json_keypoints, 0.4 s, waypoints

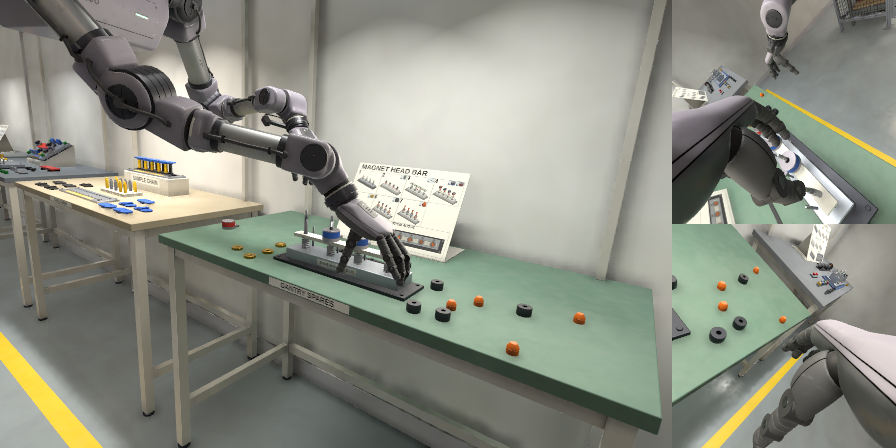R 623 8 984, 0 0 -100, 100 0 0, 96, tips 15 -12 123, 26 105 124, 5 106 125, -16 106 122, -40 102 103. L 354 314 1106, 0 0 -100, -77 64 0, 57, tips 15 -11 124, 24 -82 125, 5 -82 126, -11 -40 66, -27 -38 59. Base. Camera 756 -684 1235, -28 93 -23, 95 30 5
{"right": {"points": [622.9, 8.4, 1103.8, 565.0, 8.4, 983.8, 681.0, 8.4, 983.9], "thumb": [15.0, -12.0, 123.1], "index": [25.9, 105.4, 124.4], "middle": [5.0, 106.2, 125.3], "ring": [-16.1, 106.2, 121.7], "little": [-39.7, 102.0, 103.2]}, "left": {"points": [353.4, 314.0, 1226.4, 324.1, 338.4, 1106.3, 383.2, 289.7, 1106.4], "thumb": [15.1, -10.7, 124.0], "index": [23.7, -82.2, 125.4], "middle": [5.0, -82.4, 125.7], "ring": [-11.3, -39.9, 65.8], "little": [-27.0, -37.6, 59.2]}, "base": [0.0, 0.0, 0.000]}

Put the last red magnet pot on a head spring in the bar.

{"right": {"points": [622.7, 8.2, 1103.6, 564.7, 8.2, 983.6, 680.7, 8.2, 983.6]}, "left": {"points": [320.6, 445.4, 1188.4, 297.6, 477.9, 1068.4, 343.4, 413.2, 1068.3], "thumb": [15.4, -10.3, 124.1], "index": [23.7, -84.2, 125.3], "middle": [5.0, -84.4, 124.7], "ring": [-11.4, -40.2, 65.8], "little": [-27.1, -37.5, 59.3]}, "base": [-0.3, 0.1, 0.000]}
